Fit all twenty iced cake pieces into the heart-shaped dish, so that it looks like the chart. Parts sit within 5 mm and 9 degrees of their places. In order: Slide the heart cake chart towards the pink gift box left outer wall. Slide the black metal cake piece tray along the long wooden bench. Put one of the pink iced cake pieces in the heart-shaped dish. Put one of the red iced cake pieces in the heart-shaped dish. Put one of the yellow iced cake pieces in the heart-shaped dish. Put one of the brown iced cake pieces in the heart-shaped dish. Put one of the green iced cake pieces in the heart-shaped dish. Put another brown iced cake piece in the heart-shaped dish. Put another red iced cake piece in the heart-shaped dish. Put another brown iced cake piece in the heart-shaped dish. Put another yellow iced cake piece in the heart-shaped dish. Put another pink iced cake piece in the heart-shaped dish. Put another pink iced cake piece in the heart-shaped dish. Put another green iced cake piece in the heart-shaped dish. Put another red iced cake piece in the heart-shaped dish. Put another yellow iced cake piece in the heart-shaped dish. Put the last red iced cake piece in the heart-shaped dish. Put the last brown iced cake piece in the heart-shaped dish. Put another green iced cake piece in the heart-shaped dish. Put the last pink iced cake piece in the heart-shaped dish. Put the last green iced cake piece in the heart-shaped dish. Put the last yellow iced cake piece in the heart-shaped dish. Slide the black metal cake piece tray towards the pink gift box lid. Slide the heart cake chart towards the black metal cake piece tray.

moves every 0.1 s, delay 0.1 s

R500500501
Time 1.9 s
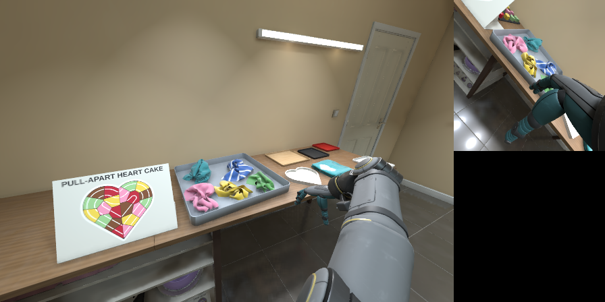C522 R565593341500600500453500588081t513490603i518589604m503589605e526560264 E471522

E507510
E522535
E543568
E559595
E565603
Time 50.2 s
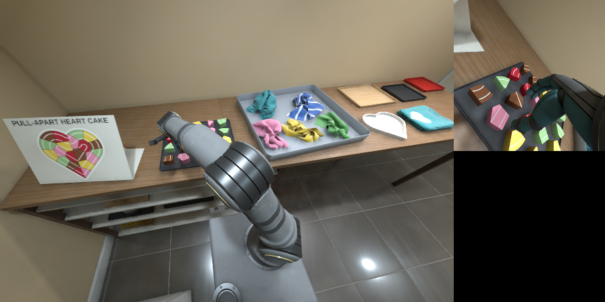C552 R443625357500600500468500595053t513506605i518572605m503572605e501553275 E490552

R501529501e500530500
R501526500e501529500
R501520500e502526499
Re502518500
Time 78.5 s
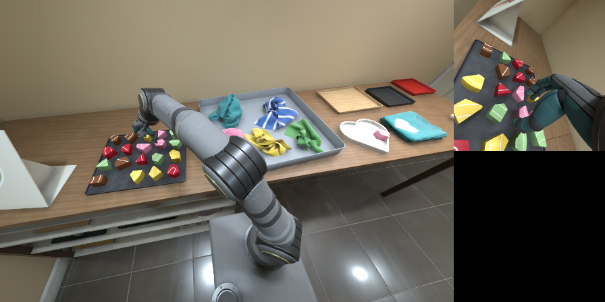C552 R422608346500600499410501543049t513508604i518570606m503570605e500556280 E490552

B503535500
B502527500
B502519500
B501510500
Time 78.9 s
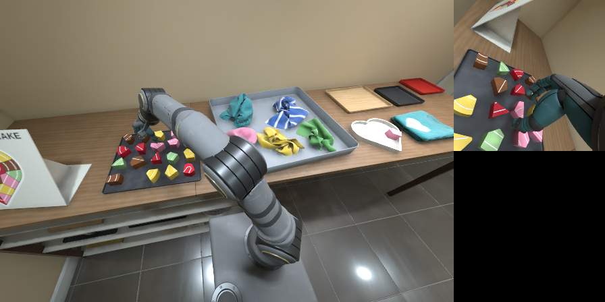C552 R423608346500600499410501543049t512508604i518570606m503570605e500556280 E490552

hold
hold
hold
hold
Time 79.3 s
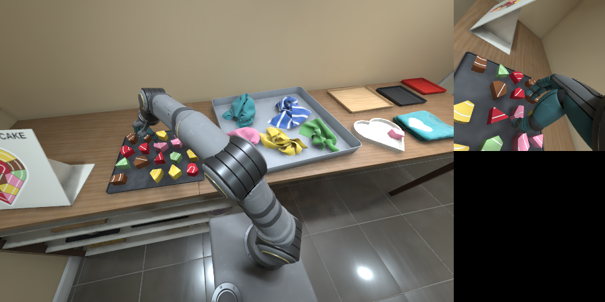C552 R422608346500600499410500543049t512508604i518570606m503570605e500556280 E490552

R500504500
R501508500
R501519500
R501529500
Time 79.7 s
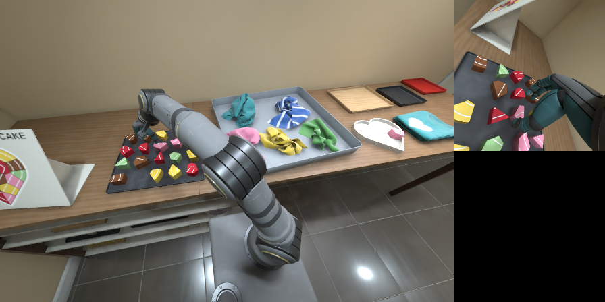C552 R422609346500600499410500543049t512508604i518570606m503570605e500556280 E490552

R501539500
R501546499500499500500
R501547499
R501543500
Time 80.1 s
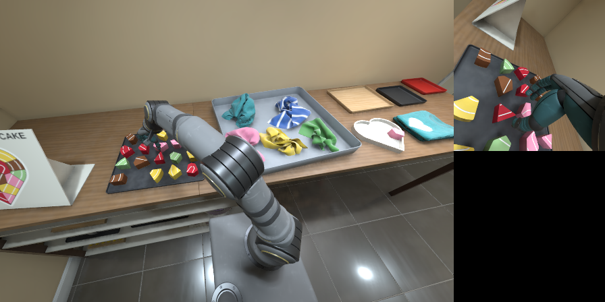C552 R422619346500600499410501543049t512508604i518570606m503570605e499557281 E490552

R501533500
R501523500
R501513500
hold
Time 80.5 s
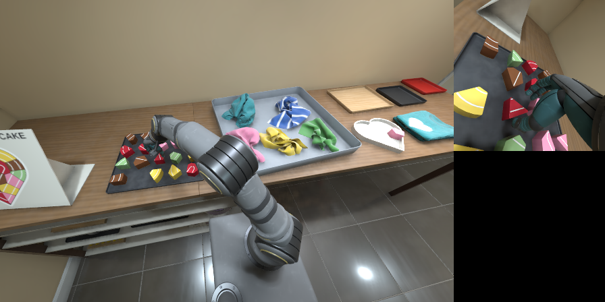C552 R422631346500600499409501542049t512508604i518570606m503570605e497558283 E490552

hold
hold
hold
R501501501
R501502501
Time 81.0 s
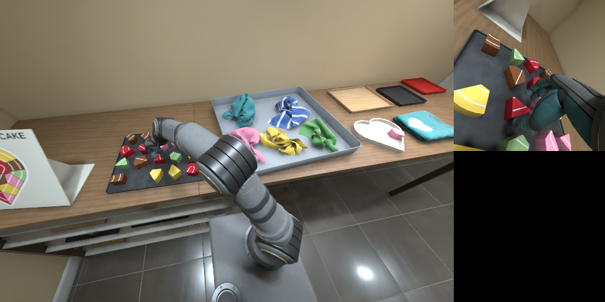C552 R422633346500600499409500542049t512508604i518570606m503570605e497559284 E490552

R501506502
R500509502
R501512502501501501500
R501514502
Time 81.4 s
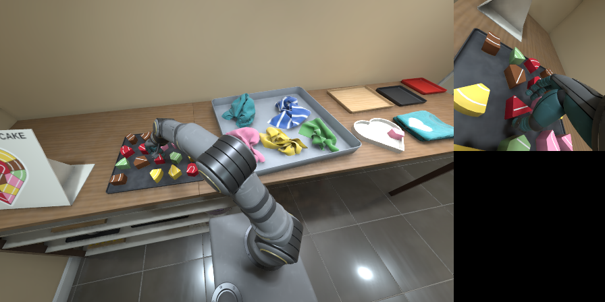C552 R422634346500600499409501542049t512508604i518570606m503570605e496559284 E490552

R501514502
R501513502
R501510501
R501507501
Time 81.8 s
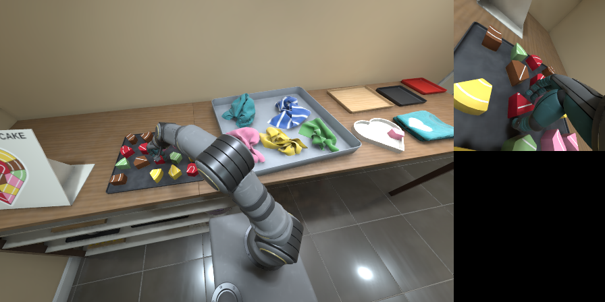C552 R422638346499600500410499543049t512508604i518570606m503570605e496560285 E490552

hold
hold
R501500500
hold
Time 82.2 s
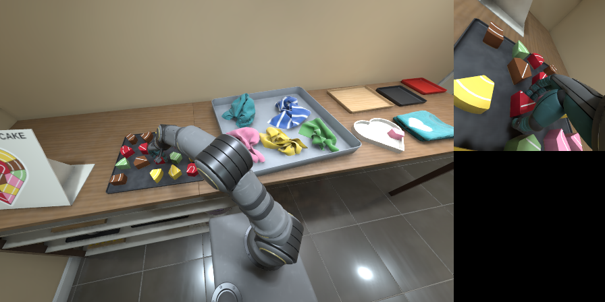C552 R422640347499600500410499543049t512508604i518570606m503570605e495561286 E490552

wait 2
Rt500506501i500496500m500495500
hold
Rt500505500i500496500m500495500
Rt500504500i500495500m500495500
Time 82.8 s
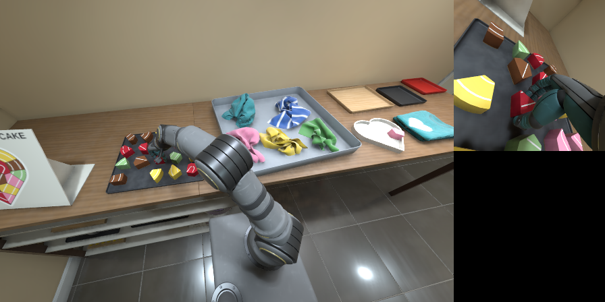C552 R422640346499600500410499543041t513513605i518567606m503566605e496561286 E490552

Rt500504500i500495500m500495500
Rt500504500i500494500m500495500
Rt500505500i500494500m500494500
Rt500505500i500494500m500494500
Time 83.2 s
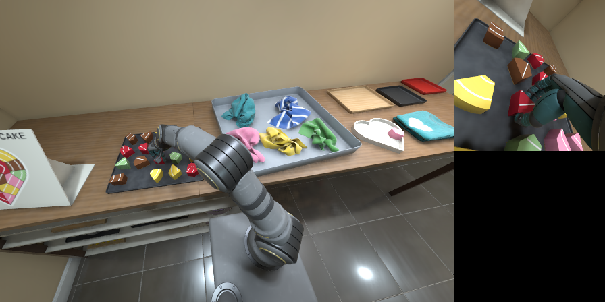C552 R422640346499600500410499543031t513517605i518561606m503560606e496561286 E490552

Rt500505500m500494500
Rt500500499i500499500m500494500
Rm500494499
Rt500505499i499495499m500499499
